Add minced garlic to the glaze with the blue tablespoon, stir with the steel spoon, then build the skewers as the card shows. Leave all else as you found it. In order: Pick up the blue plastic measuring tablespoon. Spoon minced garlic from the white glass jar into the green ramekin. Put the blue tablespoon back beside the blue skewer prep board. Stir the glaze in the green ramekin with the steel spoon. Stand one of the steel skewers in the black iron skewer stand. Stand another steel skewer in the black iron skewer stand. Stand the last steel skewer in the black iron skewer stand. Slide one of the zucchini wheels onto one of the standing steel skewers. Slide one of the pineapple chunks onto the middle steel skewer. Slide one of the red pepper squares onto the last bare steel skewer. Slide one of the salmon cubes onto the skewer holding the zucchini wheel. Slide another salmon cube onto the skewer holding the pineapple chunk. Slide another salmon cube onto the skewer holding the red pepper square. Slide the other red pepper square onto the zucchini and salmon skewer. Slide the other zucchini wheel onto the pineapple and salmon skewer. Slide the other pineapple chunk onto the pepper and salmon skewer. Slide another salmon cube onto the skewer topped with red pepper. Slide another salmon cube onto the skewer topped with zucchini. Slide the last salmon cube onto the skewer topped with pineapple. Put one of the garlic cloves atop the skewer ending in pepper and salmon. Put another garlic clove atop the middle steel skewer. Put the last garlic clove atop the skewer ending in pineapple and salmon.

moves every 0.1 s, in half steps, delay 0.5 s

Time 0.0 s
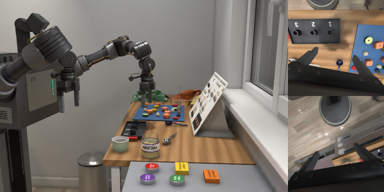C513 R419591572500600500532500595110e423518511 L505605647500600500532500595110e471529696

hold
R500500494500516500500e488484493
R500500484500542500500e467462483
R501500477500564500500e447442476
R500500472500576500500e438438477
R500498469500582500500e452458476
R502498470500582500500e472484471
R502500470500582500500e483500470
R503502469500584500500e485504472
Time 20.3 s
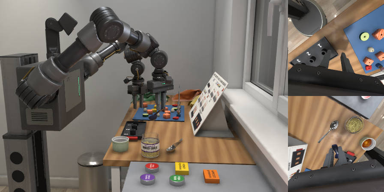C513 R518588567509600496418504443015e462497530 L493612657500600500579500562032e478518712

R496512473490498494500
R500504494
hold
hold
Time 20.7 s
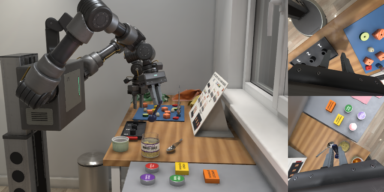C513 R514581547527591469423502437015e456492526 L493612657500600500579500562032e478518712

R499526502495500496500
R497552503492500494500
R496568505490500494500
R495568506491500492500
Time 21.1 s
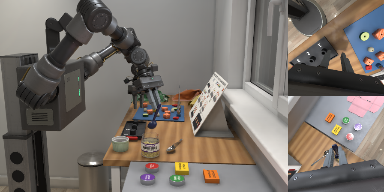C513 R513583541531588463423500436015e457492525 L493612657500600500579500562032e478518712

R493568505491500492500e536536541
R495562503494500495500e533534535
R499548502505500504500
R501532498515500513500
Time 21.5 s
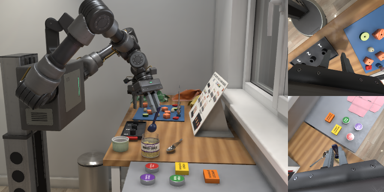C513 R513588541533586461423500436015e459495527 L493612657500600500579500562032e478518712

R504522495525500521500
R504518493530500523500e506524411
R505508491529500522500e505530407
R506498492523500519500e500524425
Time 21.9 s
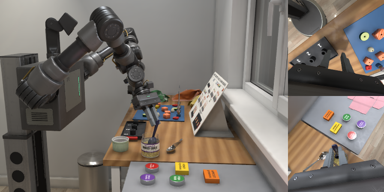C513 R512603543537582456423500436015e468503534 L493612657500600500579500562032e479518712

R506488492515500513500
R506482492508500506500
R506478492
R508476491502500501500
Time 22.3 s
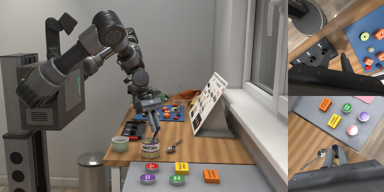C513 R513607542525592470423500436015e469507518 L493612657500600500579500562032e478518712

R509482489506500505500
R510490488512500510500
R513496485520500517500
R514502483526500522500
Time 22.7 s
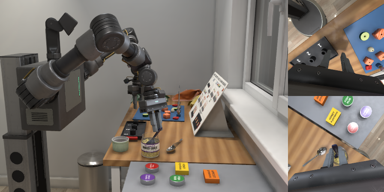C513 R514605540517596480423500436015e468508511 L493612657500600500579500562032e478518712

R514504483529500524500
R513504485530500523500e512542461
R510504488530500523500e516544469
R507504488529500524500
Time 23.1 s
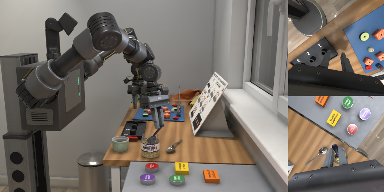C513 R516602538514598484423500436015e467508509 L493612657500600500579500562032e478518712

R506502490528500526500
R508498491529500524500
R507494495528500523500
R504492495523500519500
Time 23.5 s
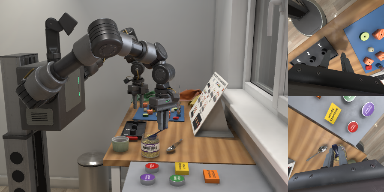C513 R519602535495600506423500436015e469517499 L493612657500600500579500562032e478518712

R503494497514500512500
hold
hold
hold
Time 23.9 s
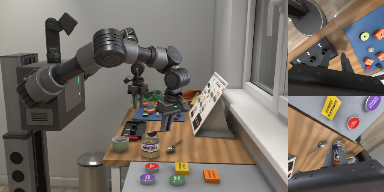C513 R520602532478594526423500436015e473523500 L493612657500600500579500562032e478518712

hold
hold
R497500503491500492500
R495498506480500483500
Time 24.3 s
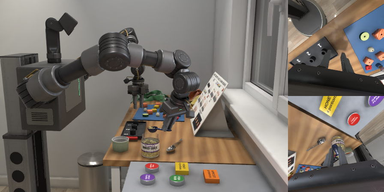C513 R521601532471590534423500436015e475524503 L493612657500600500579500562032e478518712

R492494506472500477500
R492494506471500476500
R491494511469500474500
R490494512469500474500
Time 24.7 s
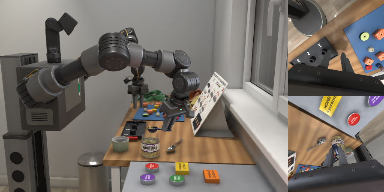C513 R521601532472590534423500436015e474524502 L493612657500600500579500562032e478518712

R488494514469500474500
R488492514468500473500
R487490515468500473500
R487492515469500474500
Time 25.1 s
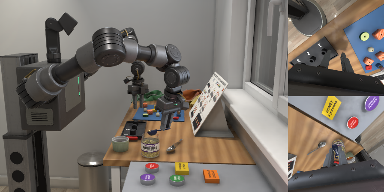C513 R520601533487598515423500436015e470518499 L493612657500600500579500562032e478518712

R487502515468500476500
R486512517468500476500e507480569
R486522517469500474500e510482584
R485526518469500474500e509482599
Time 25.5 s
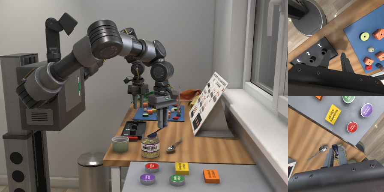C513 R517599536506600493423500436015e468512503 L493612657500600500579500562032e478518712

R487528515475500479500e511494590
R488526511486500488500
R496522502505500504500
R501520496520500517500
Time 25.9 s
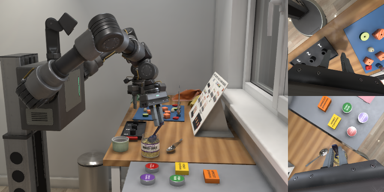C513 R515600540524593471423500436015e469507517 L493612657500600500579500562032e478518712

R505514491529500524500e502524413
R506508492531500526500
R508498491525500521500
R508488491515500513500
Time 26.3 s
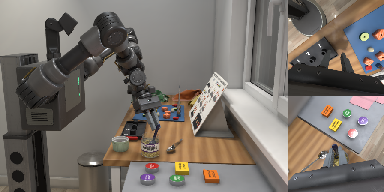C513 R512605543535584459423500436015e470507529 L493612657500600500579500562032e478518712

R508480491
R506478492
R508478491503500503500
R509482489508500506500
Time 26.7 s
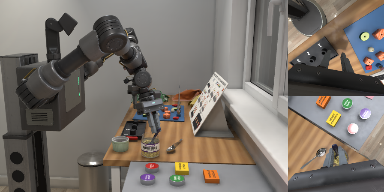C513 R513608541520595476423500436015e470511512 L493612657500600500579500562032e478518712

R512490486517500514500
R511500483525500521500
R513504482529500524500
R514504483532500524500
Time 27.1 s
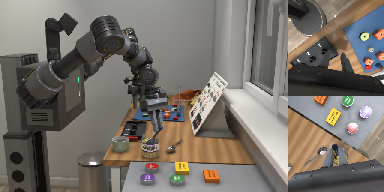C513 R515604540517597480423500436015e469510509 L493612657500600500579500562032e478518712

R513504487533500525500
R510504488532500527500
R508502491531500526500
R508498491531500526500
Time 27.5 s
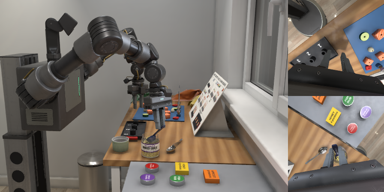C513 R517602537505600493423499436015e468513502 L493612657500600500579500562032e478518712

R505494494529500524500
R504492495525500521500
R503494497514500512500
R500496500506500505500
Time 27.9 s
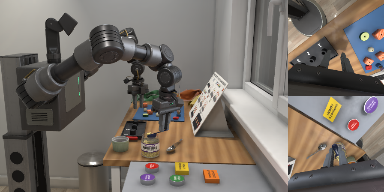C513 R519603534487598516423500436015e471520499 L493612657500600500579500562032e478518712

R499498502
hold
hold
hold
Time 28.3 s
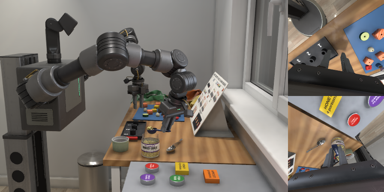C513 R521602532472590534423500436015e475524502 L493612657500600500579500562032e478518712

hold
R481482505497504497500
R461468512493510496500
R445468516491512495500e452474433
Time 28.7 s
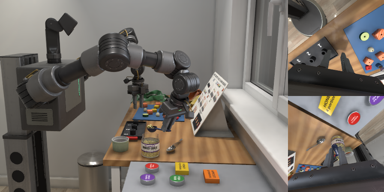C513 R521602532471589535423500436015e475525502 L493612657500600500579500562032e478518712

R435480519491514495500e453484432
R432496522492514494500
R432510522491512495500
R432518519491512495500
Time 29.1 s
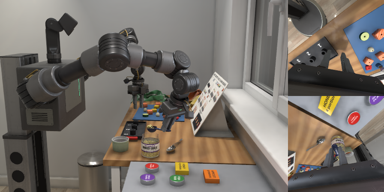C513 R519600533472590534422500437015e471522497 L493612657500600500579500562032e478518712

R432518519493512496500
R431516520493512496500
R432516522493512496500e481502479
R439514520493510496500e484498484
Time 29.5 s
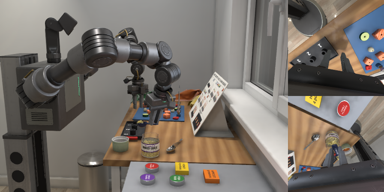C513 R505597537480593530416500446015e463521484 L493612657500600500579500562032e478518712

R450512516495508496500e489498491
R471506507497506497500
R487502503
hold
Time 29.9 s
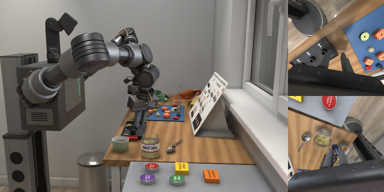C513 R491601541486596526412499453015e458523477 L493612657500600500579500562032e478518712

hold
hold
hold
R512504507512482495500
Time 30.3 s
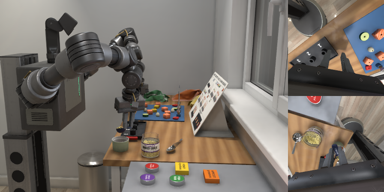C513 R483603544490597523409500458015e456523476 L493612657500600500579500562032e478518712

R524510515526466488500
R530512517530460483500
R526512519531460482500
R522510524531460479500
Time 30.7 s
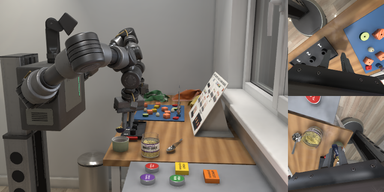C513 R483603544489597523409500458015e456523476 L493612657500600500579500562032e478518712

R516508524532460477500
R513508522532462474500
R510508519532464472500
R509508518530466470500
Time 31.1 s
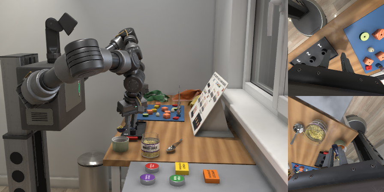C513 R487605547491593536422516440015e456530471 L493612657500600500579500562032e478518712

R506506518529466469500e483534473
R504504517530466468500e484532479
R501500514530468465500
R499496510530470465500
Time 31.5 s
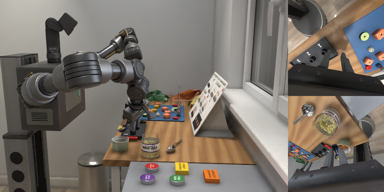C513 R491607552493584554446542427015e454539465 L493612657500600500579500562032e478518712

R498492509528472463500
R496490507528474461500
R492488506529476459500
R490488502528476458500
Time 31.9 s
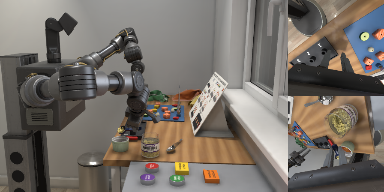C513 R492608555495572569476566429015e451546460 L493612657500600500579500562032e478518712

R489486501528478458500
R488484498528482458500
R485482496527484455500
R481482495527484452500
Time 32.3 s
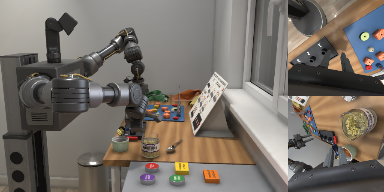C513 R491606557498559581509581442015e446553455 L493612657500600500579500562032e478518712

R480482493526486454500
R479482490526490454500e463522482
R479480488526492454500
R478480486524494452500
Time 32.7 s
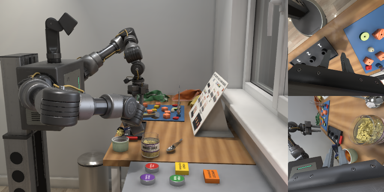C513 R489603557501542591542582462015e439560451 L493612657500600500579500562032e478518712

R475480487525494451500
R473482485525498451500
R472486484525500451500
R472490484523502451500
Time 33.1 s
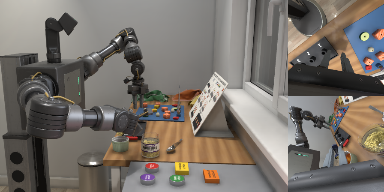C513 R485599555504524597571568481015e431565447 L493612657500600500579500562032e478518712

R472494484523504451500
R472496484523508451500
R472498487522508456500
R482498493514504470500
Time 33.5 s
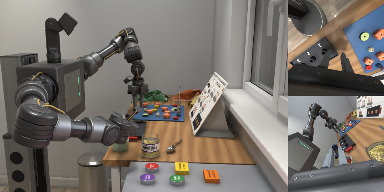C513 R480595552506505600591541492015e423571444 L493612657500600500579500562032e478518712

R494500498
R500500500501500498500
hold
hold
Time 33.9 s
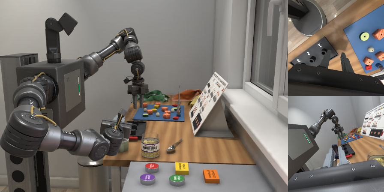C513 R474594549509486599599508492015e418575443 L493612657500600500579500562032e478518712

R500494521475500502500e504466498
R504488542448498506500
R505484556427498506500
R502486557418500507500
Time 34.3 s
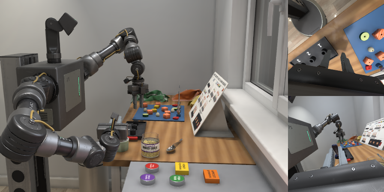C513 R473594548509481598600500491015e417576443 L493612657500600500579500562032e478518712

R503484552414500506500
R509484549417502512500e615358565
R527496552440514531500
R545510559466530553500
